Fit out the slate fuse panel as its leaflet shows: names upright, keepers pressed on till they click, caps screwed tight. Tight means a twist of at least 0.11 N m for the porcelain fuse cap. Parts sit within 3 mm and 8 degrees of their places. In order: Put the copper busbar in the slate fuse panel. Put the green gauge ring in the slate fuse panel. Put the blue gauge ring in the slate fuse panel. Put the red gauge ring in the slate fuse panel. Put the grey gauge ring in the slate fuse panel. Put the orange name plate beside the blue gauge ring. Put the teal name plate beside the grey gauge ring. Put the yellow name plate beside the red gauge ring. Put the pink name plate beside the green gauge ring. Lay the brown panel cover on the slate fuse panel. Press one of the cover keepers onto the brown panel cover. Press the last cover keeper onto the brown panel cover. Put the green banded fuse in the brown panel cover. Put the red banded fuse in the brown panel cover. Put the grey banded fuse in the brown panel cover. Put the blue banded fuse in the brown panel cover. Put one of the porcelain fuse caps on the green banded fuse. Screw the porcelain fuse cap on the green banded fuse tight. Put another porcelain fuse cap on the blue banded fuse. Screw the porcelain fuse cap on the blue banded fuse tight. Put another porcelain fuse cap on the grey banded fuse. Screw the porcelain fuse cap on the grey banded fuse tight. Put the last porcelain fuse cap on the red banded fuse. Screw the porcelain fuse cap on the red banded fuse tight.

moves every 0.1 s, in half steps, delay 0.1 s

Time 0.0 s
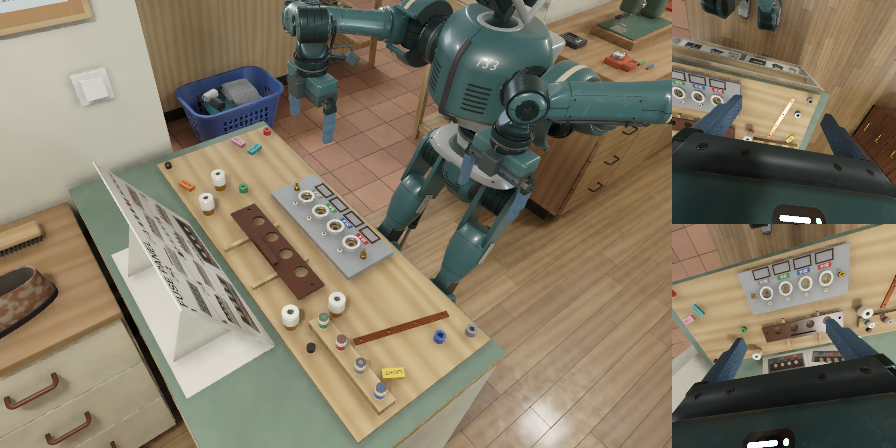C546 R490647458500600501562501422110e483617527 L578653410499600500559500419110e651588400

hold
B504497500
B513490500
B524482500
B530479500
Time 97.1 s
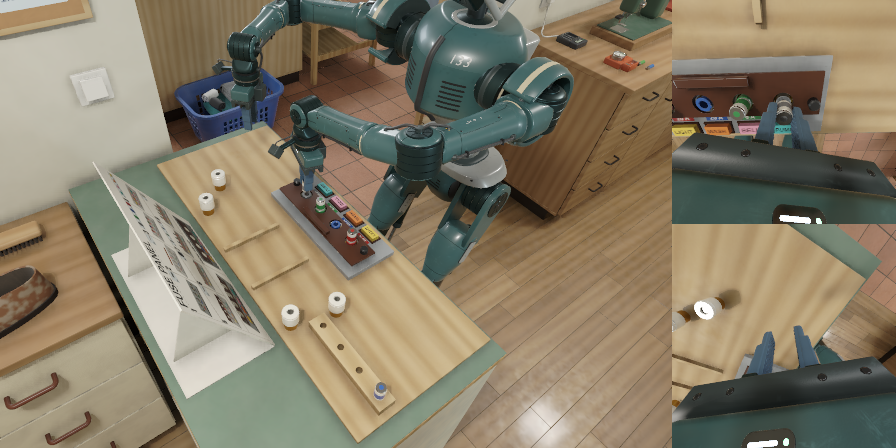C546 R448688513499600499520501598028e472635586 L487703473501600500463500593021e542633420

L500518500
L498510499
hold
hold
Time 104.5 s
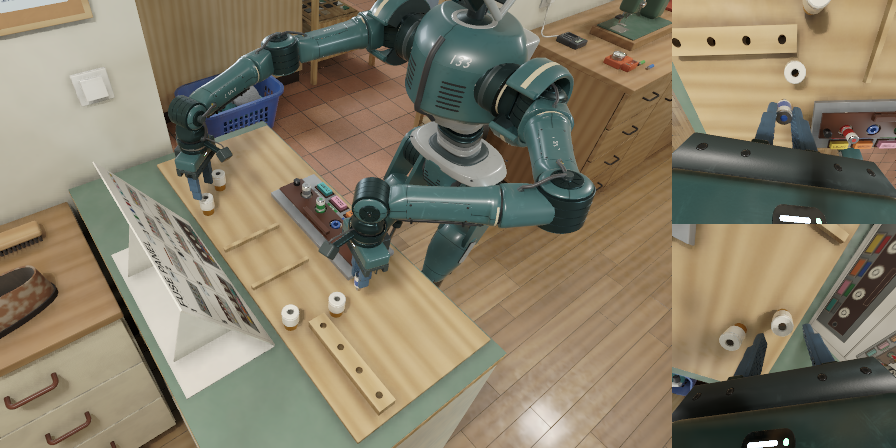C546 R426698461501600501480501402051e470638520 L517691396501600500463501593021e591624384

L476502610
L476502610
L476498610
L478500606
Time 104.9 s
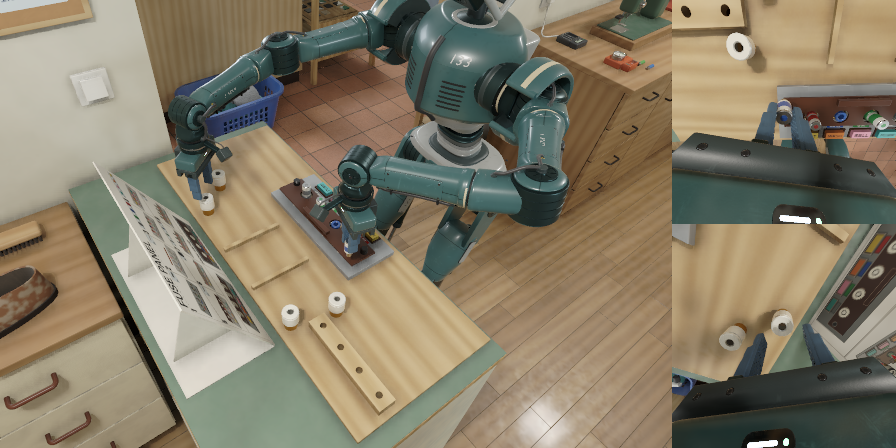C546 R426698461501600501480501402051e470638520 L512691419501600500463501593021e580624387

L481504606
L482514601e437500532
L482522597
L487532573
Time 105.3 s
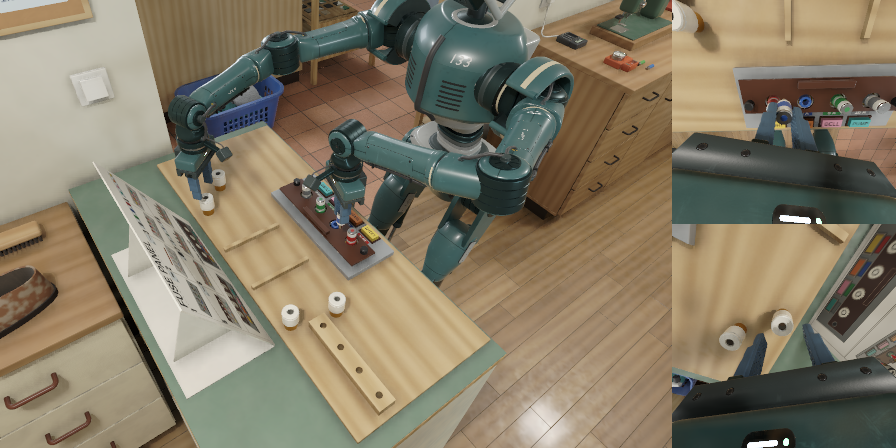C546 R426698461501600500480501402051e470637520 L508693440501600500463501593021e567624394

L491534545
L495528521
L498516511
L498510503
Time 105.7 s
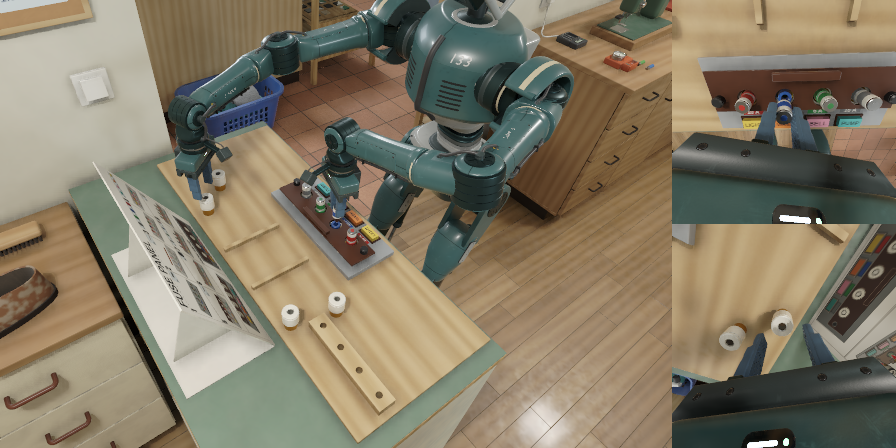C546 R426698461501600501480501402051e470638520 L507699447501600500463500593021e563628397

L500508500
hold
hold
hold
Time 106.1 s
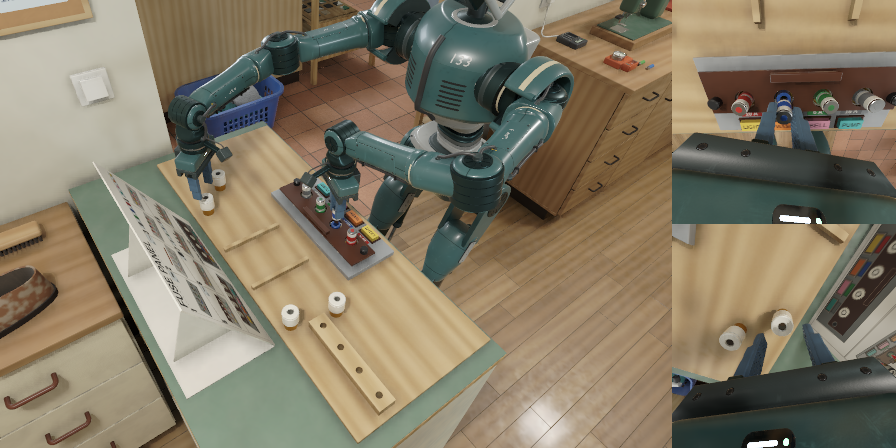C546 R426698461501600500480501402051e470638520 L507700447501600500463500593021e562628397

R499516502 L500510500
R499532504 L499520502
R502544504 L499526502
R501542503 L500524500
R500534500 L500518500
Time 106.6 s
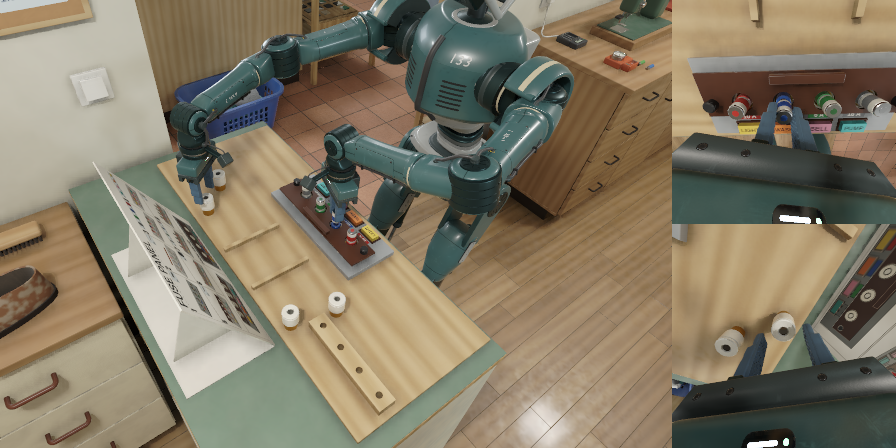C546 R426705461501600501480501402051e471641520 L507704447501600500463500593021e562631397

R501526498 L501510498
R501514498
hold
hold
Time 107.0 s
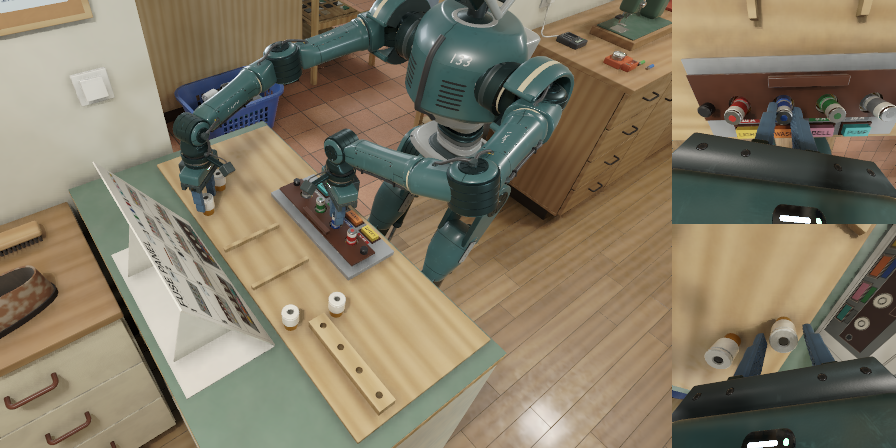C546 R426709461501600500480501402051e471643519 L507706447501600500463500593021e562631397

R500500500500500500469 L500504500500500500515
L500504500500500500511
hold
hold
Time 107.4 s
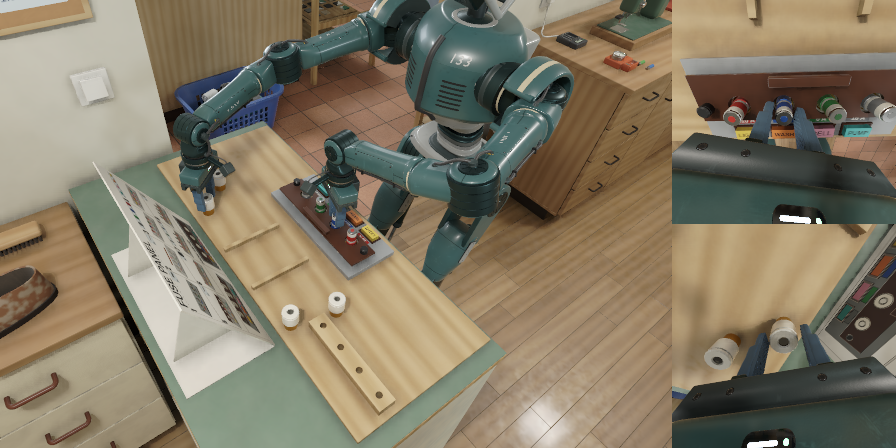C546 R426709461501600501480501402036e471643519 L507706447501600500463500593032e562632397

hold
hold
L500496500
L500482500
R502496501 L499466497
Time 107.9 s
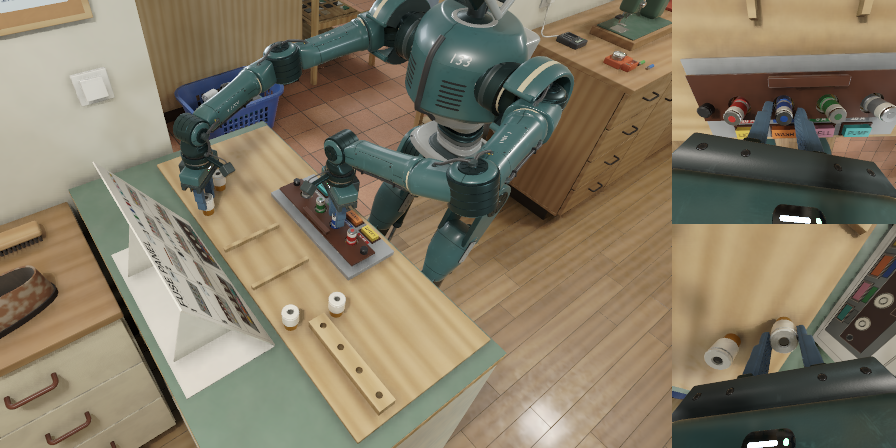C546 R426709461501600501480501402035e471643519 L507705447501600500463500593032e562631397

R507482500500498500500 L496460485
R519468501500494500500 L490464469
R550464498500472500500 L479474442
R579464498500448500500 L470482419499500502519
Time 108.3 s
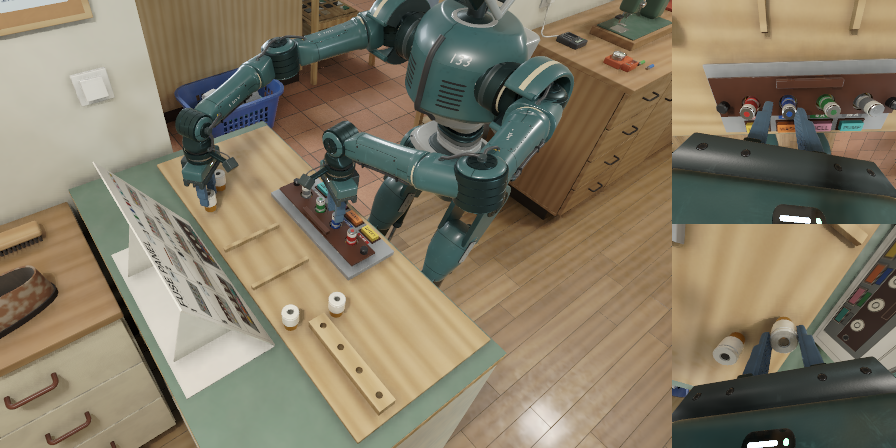C546 R431704461500600500488500401035e469641525 L504697441501600500463500593032e565627395

R595468499501428498500 L464492403
R598472499501416498500 L463496398498500503500
R599478497501412498500 L463500395498500503500
R599478497501412498500 L466498394499500504500
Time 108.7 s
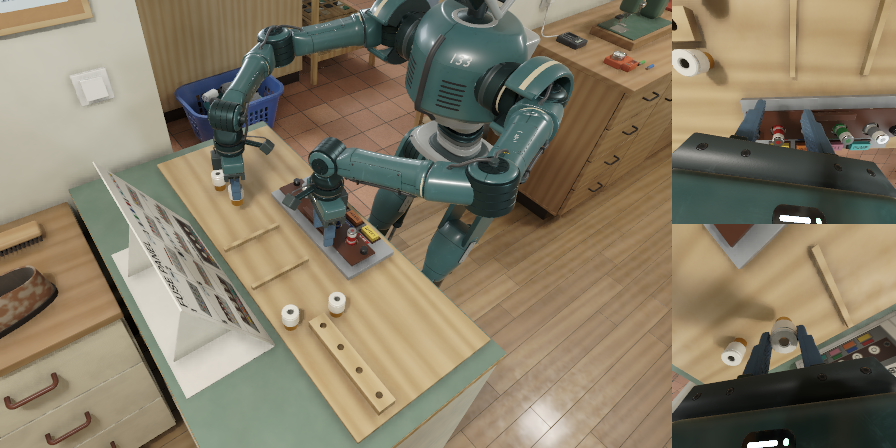C546 R450698461500600501542501409035e466639533 L497696420499600499463500593051e568628393

R600478498501412498500 L466496397499500504500
R600478498501410498500 L463494398497500505500
R602478497501412498500 L463496398497500505500
R603476498501412498500 L466500397
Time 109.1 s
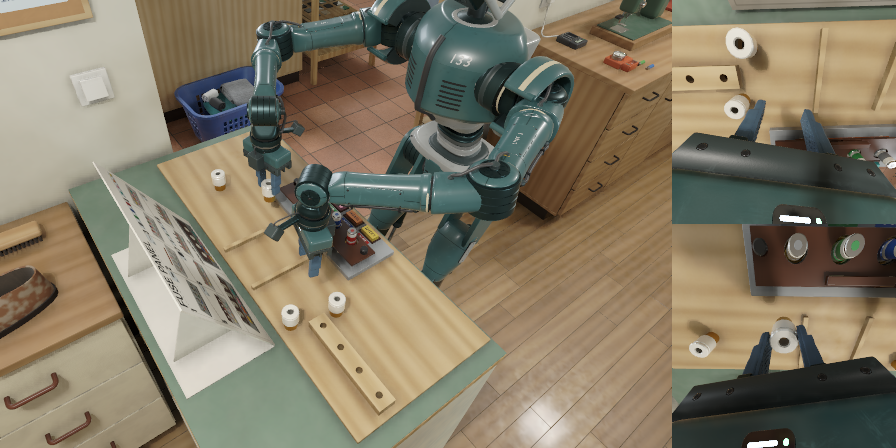C546 R470694460499600501588501452035e465637534 L489695398496600499463500593051e567629393

R602476497501412498500 L470506405498500503500
R598480494500418500500 L473508419
R584486494500440500500 L479510442
R567492497501464498500 L485510465
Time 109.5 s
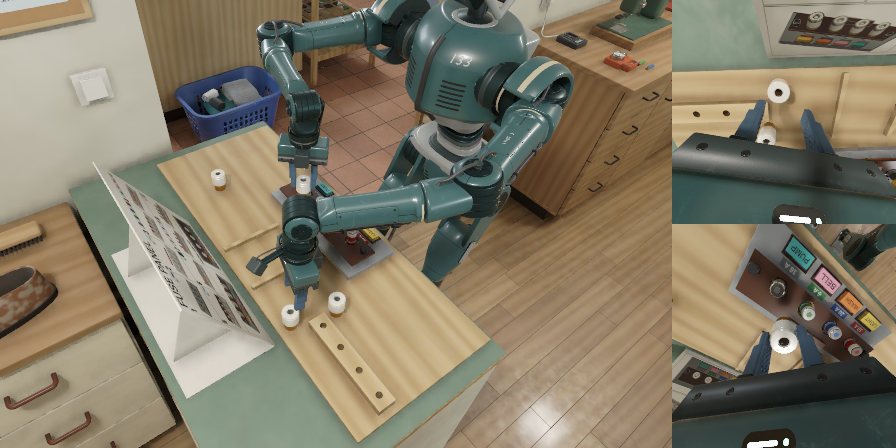C546 R490690458498600501600501506035e466635529 L484697381495600498463500593051e561632398

R543498500501484498500 L491508484
R524502500
R512506501500500500500
R506506499
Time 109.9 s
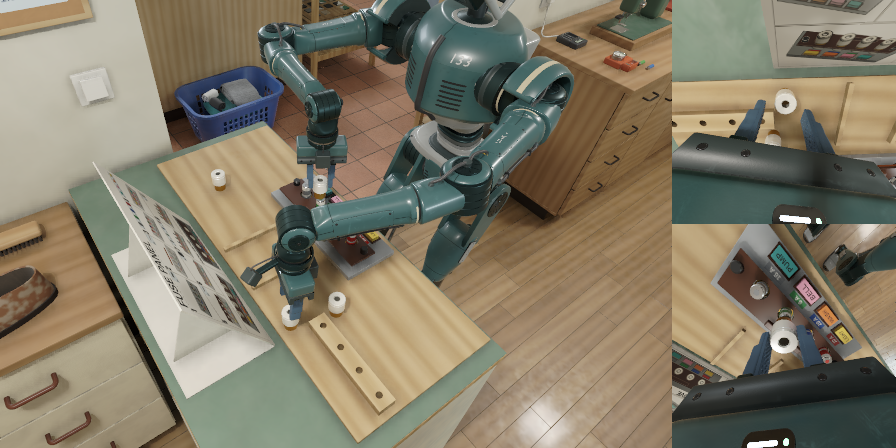C546 R496690458499600501599501513035e467635527 L483698379495600498463500593051e559633399

R503504499 L500500500
R500502500
hold
hold
R499510502500500500505
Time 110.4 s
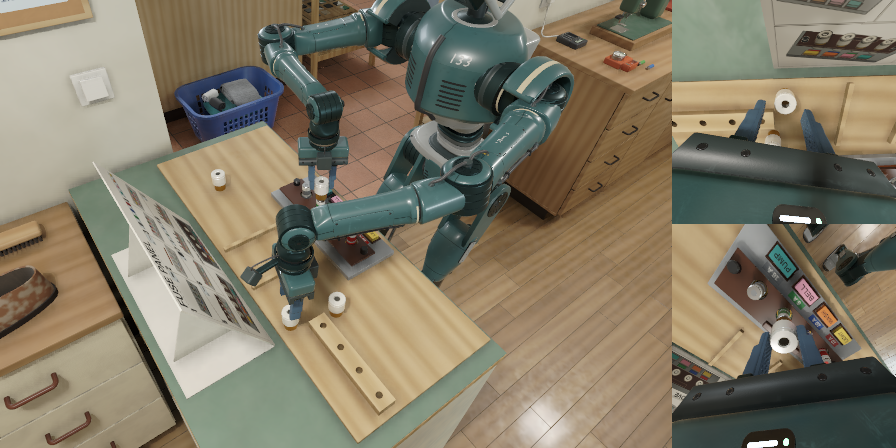C546 R496690458499600501599501513035e467636526 L483698379495600498463500593051e560633399

R501518503
R501526503
R502530501
R501534503
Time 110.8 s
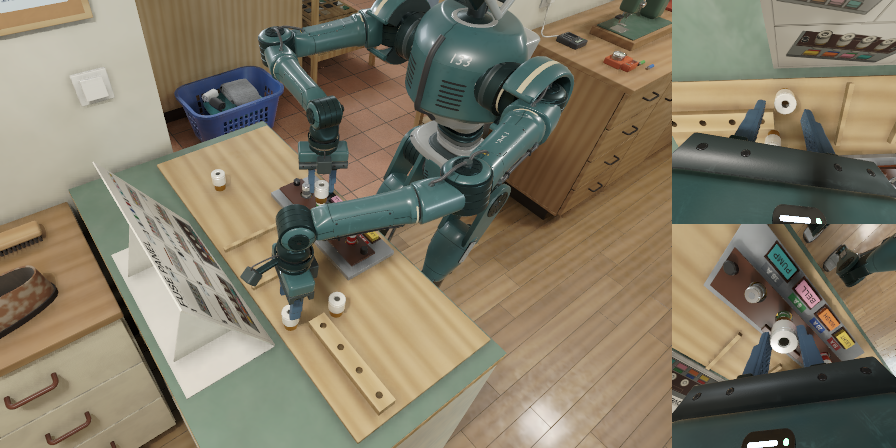C546 R496695458499600501599501513036e467638527 L483698379495600498463500593051e560633399

R501536503
R499530502
R500522500
R500512500
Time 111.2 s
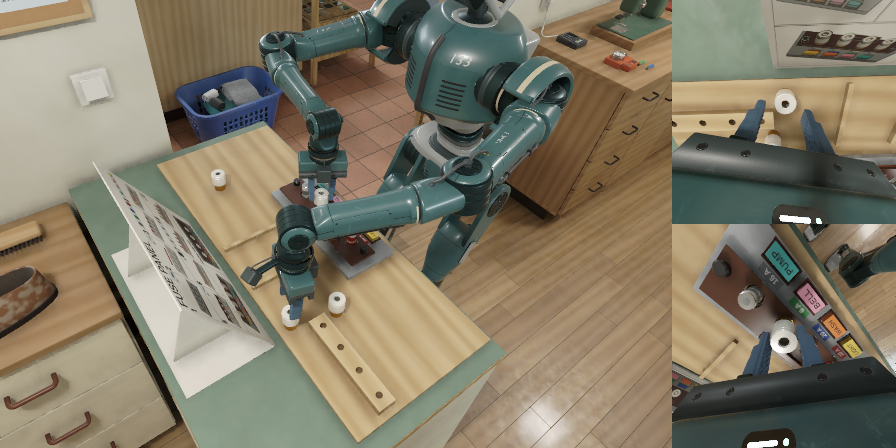C546 R496701458499600501599501513036e468641527 L483698379495600498463500593051e560633399

R501508503500506500500
R501508503501532498500
R501508503501564498500
R501508503501594498500
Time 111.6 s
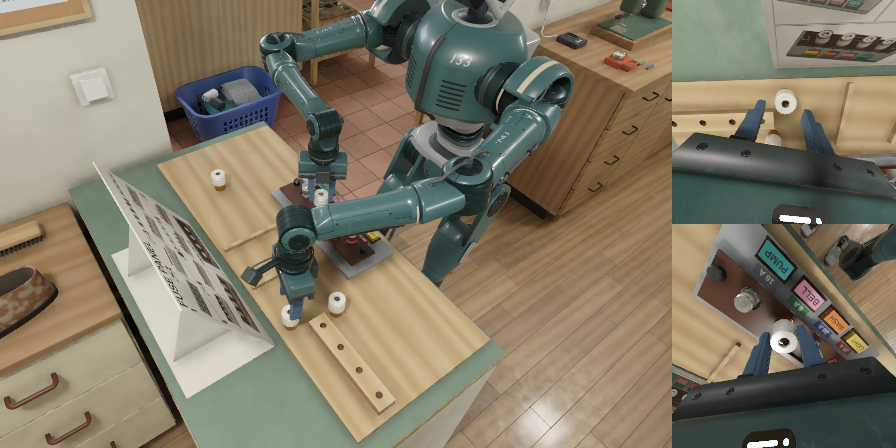C546 R497701459499600501600501491036e468642527 L483698379495600498463500593051e559633399

R501506503500610500500
R501504503500616500500
R501504503501618498500
R501504503501618498500
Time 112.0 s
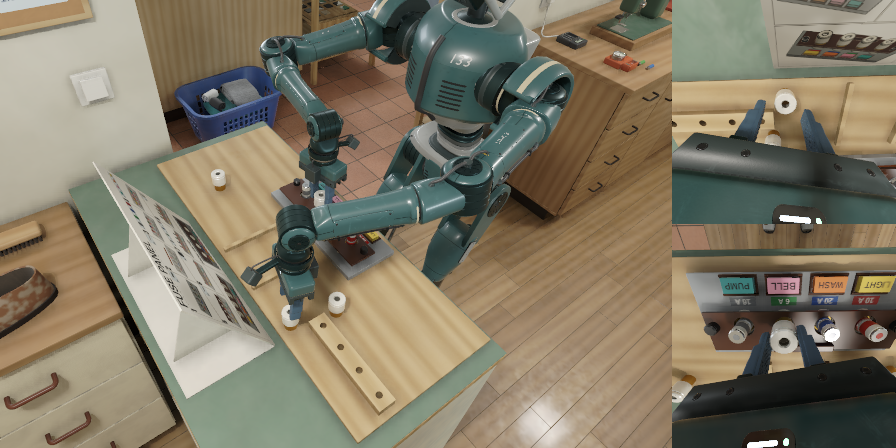C546 R497702460500600501563501423036e468645528 L483698379495600498463500593051e559633399

R501504503500620500500
R501504503500620500500
R501504503500618500500
R501504503501618498500
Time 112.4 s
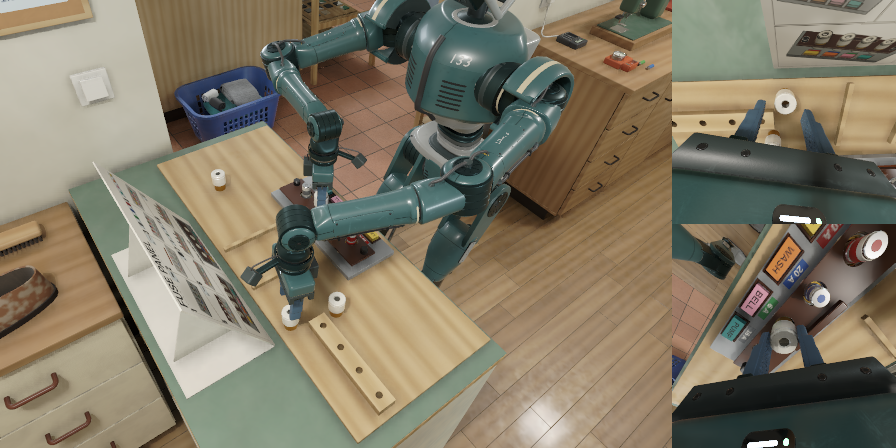C546 R498702460501600500484500401035e469648528 L483698379495600498463500593051e559633399

R501504503501618498500
R501504503500618500500
R501504503500618500500
R501504503500620500500
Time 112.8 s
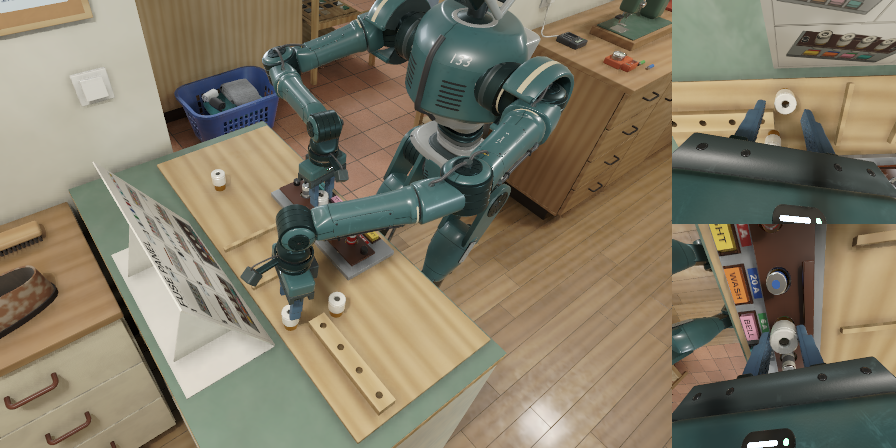C546 R499702459501600499416500446035e470651528 L483698379495600498463500593051e559633399

R501504503500620500500
R501504503501618498500
R501504503501616498500
R501504503500618500500
